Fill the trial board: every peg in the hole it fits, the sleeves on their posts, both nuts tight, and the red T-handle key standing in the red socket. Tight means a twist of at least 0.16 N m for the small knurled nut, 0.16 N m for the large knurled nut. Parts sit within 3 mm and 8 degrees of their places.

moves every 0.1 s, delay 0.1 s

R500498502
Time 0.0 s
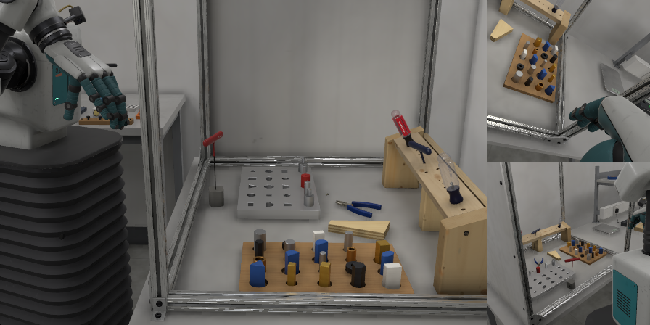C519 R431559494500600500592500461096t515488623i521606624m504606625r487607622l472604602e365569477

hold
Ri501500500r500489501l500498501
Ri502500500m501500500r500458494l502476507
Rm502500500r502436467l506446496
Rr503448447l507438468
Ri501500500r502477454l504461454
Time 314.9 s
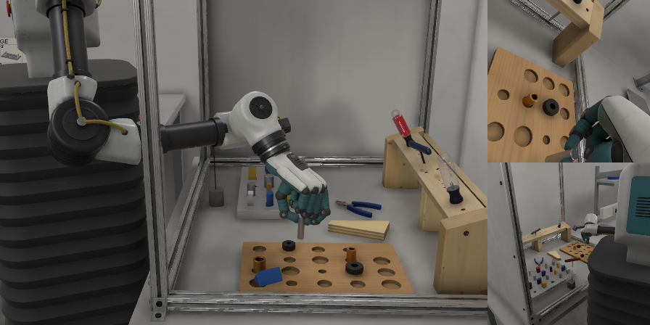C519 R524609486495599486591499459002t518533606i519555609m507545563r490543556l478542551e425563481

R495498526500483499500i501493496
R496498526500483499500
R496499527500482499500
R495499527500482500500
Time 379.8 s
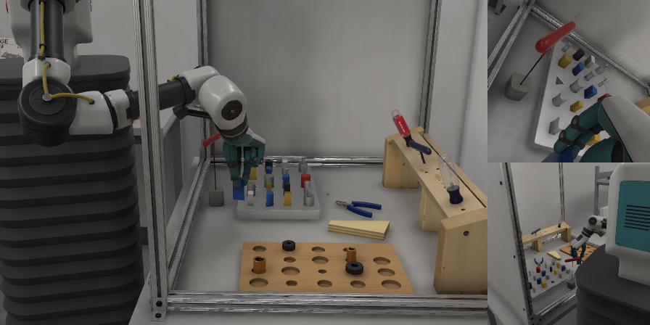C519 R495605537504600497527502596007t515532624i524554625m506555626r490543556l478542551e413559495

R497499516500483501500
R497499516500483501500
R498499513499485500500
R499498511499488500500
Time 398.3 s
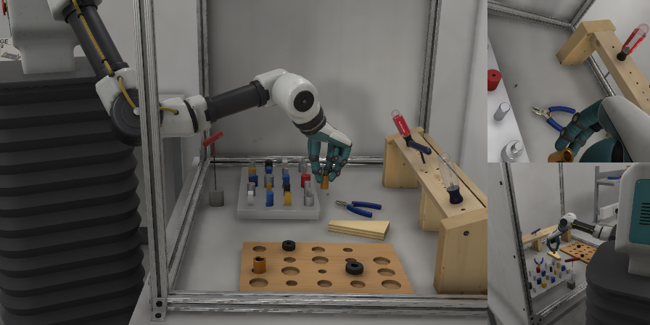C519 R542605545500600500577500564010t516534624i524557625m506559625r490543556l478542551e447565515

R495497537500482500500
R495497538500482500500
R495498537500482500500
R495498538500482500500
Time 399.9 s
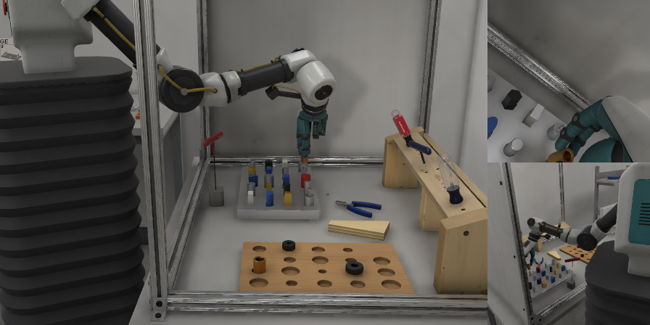C519 R537608594500600500504500600010t516534624i524557625m506559625r490543556l478542551e462558554

hold
R499500500
R499502500501500499500
R499503500
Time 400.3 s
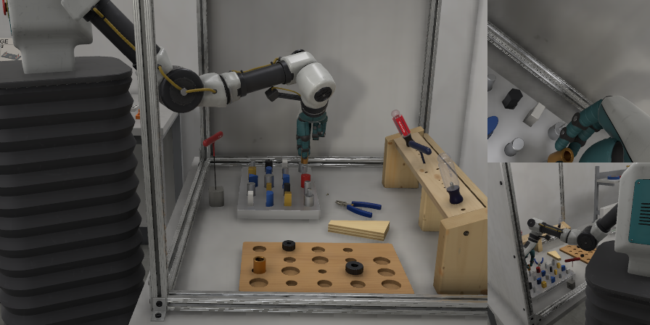C519 R537609594501600501504499600010t516534624i524557625m506559625r490543556l478542551e461558554

R499503500500500499500
R499503500
R498503501
R498504501
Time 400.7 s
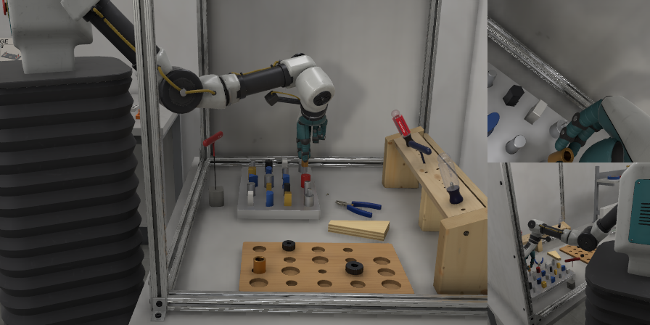C519 R537611594502600501504499600010t516534624i524557625m506559625r490543556l478542551e461559554

R498506500
R499507500
R499508500
R499508501
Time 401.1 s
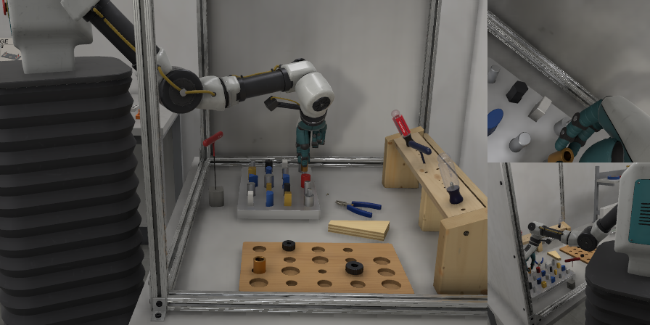C519 R537614594501600501504499600010t516534624i524557625m506559625r490543556l478542551e461558554

R499508501
R499508501
R499507500
R499503501
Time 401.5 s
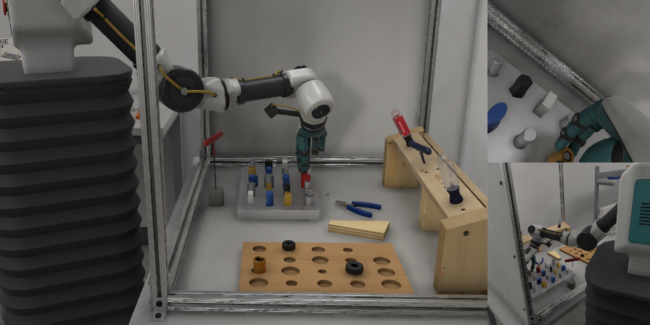C519 R537619594501600501504499600010t516534624i524557625m506559625r490543556l478542551e462558554

hold
hold
Rt500511497i499495499m500494498
Rt500504499i500498499m500498499
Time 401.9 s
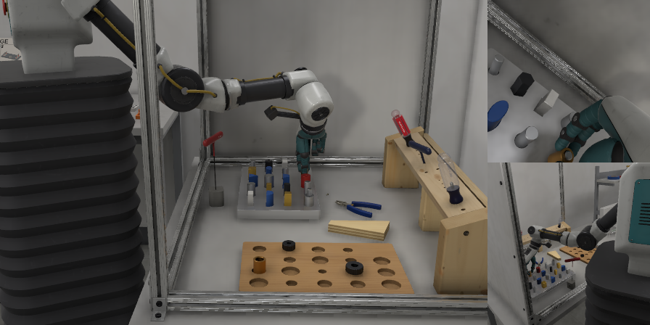C519 R537619594501600501504499600010t516533624i524557625m507559625r490543556l478542551e462558554

Rt500499500i500501500m500501500
Rt500497500i500503500m500503500
Rt500495500i500505500m500505500
Rt500493500i500509500m500508500r500498504l500498504
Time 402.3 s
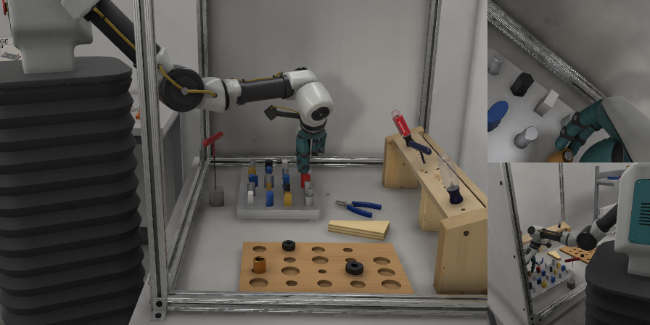C519 R537619594502600501504499600016t516530625i524560625m507562626r490543556l478542551e462558555

R498499500t500495500i499507500m500506500l500499503
Rt500498500r500498507l501498506
Rr500500504l500499502
R499498500r500500503l500500502
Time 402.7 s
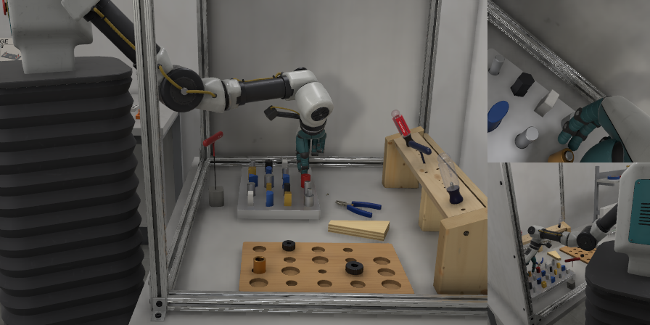C519 R537619594502600501504499600027t515526625i524567625m507568626r490541562l479540556e462558554

Rr500500502l500500502
Rr500500502
Rr500500502
Rr500500502l500500502
hold
Rr500499501
Rl501499501
R499495500
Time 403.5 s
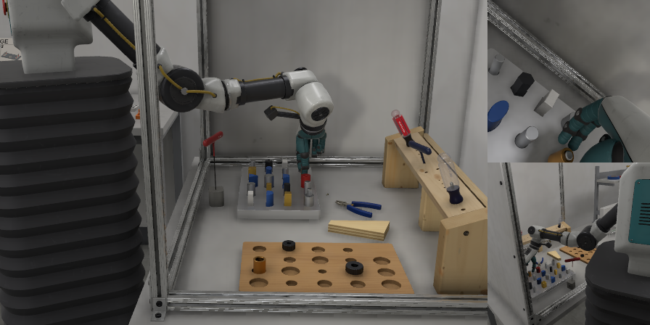C519 R537619594501600501504499600027t515526625i523567625m507568626r490540566l478539559e462558554

R499488500
R499480500
R499473500
R498474495500504500500
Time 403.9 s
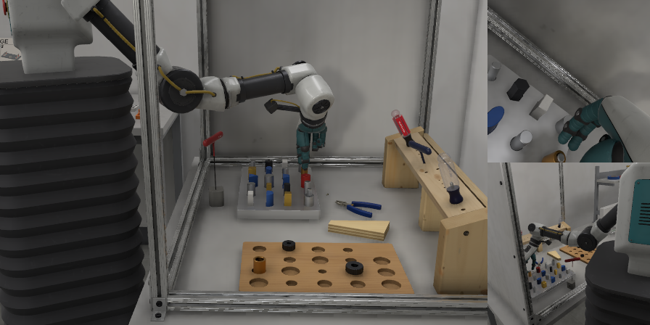C519 R537612594502600501504499600027t515526625i523567625m507568626r490540566l479539560e461559554

R498481488500508500500
R497491481500512501500
R497496477500516501500
R497499474500518500500
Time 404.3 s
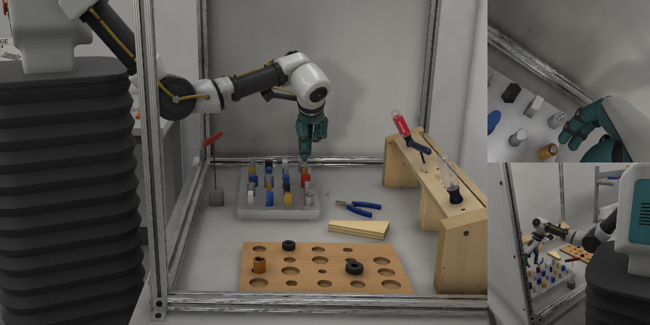C519 R536607586501600500521499598027t515526625i523567625m507568626r490540566l479539560e456563547

R497499474500518500500
R497499474500517500500
R497499474500517500500
R497500473500518500500
